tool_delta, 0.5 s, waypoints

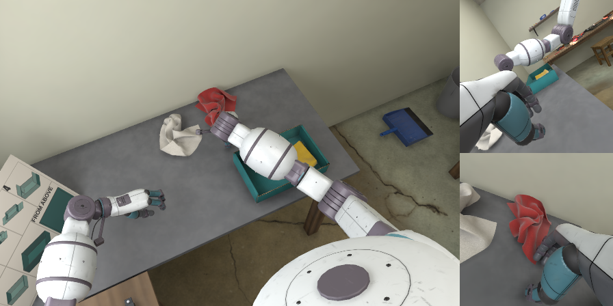R -47 1245 832, 5 100 -3, 11 3 99, 52, tips 21 21 153, 30 94 154, 6 94 155. L -296 1174 495, 37 91 19, -81 42 -42, 25, tips 21 -36 153, 30 -80 155, 6 -80 155. Base. Camera 2007, -3 85 52, 100 4 0

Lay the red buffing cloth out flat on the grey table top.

R503495502502500501499t500500500i501498500 L500500500500500500499t500500500i500501500m500501500 B500500500
